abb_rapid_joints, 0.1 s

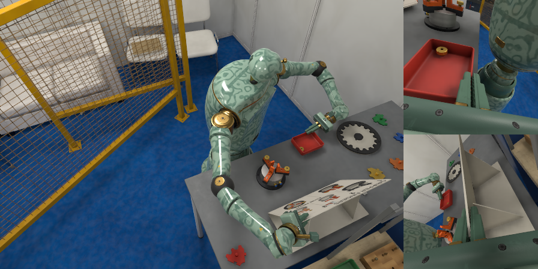R joints 99 60 -73 51 -78 117 -84, 576 -396 1107, 16 86 -47, 76 -42 -50, 3. L joints 76 60 -88 98 -60 88 -128, 383 174 901, -46 -81 -37, -87 49 2, 3. Torso joints 269. Base. Camera 536 -894 2093, -41 46 -79, 79 62 -5
T_ROB_R: MoveAbsJ [99.3,59.6,-72.9,50.6,-77.9,117.0,-83.8], vmax, fine, tool0;
T_ROB_R: g_MoveTo 2.8;
T_ROB_L: MoveAbsJ [75.5,59.6,-87.8,97.6,-59.6,88.5,-127.8], vmax, fine, tool0;
T_ROB_L: g_MoveTo 3.4;
Set_torso [268.7];
Set_base [0.0,0.0,0.0];

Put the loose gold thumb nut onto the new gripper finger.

T_ROB_R: MoveAbsJ [97.8,60.3,-72.2,51.6,-76.5,115.7,-83.2], vmax, fine, tool0;
T_ROB_R: g_MoveTo 0.0;
T_ROB_L: MoveAbsJ [75.3,59.6,-87.8,97.5,-59.5,88.5,-128.2], vmax, fine, tool0;
T_ROB_L: g_MoveTo 0.4;
